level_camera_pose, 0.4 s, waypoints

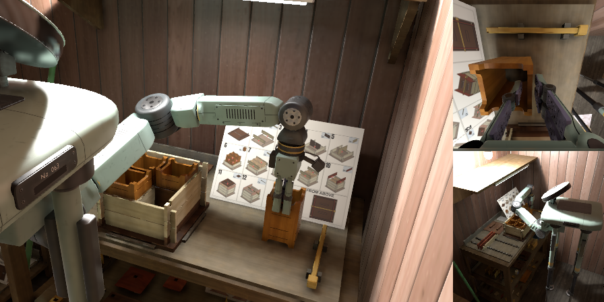R 177 524 857, 0 100 0, -34 0 -94, 24. Base. Camera 663, 2 41 91, 100 -6 0
R544631464500600500466500406024 B500500500

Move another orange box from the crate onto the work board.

R542622465500600501466500406024
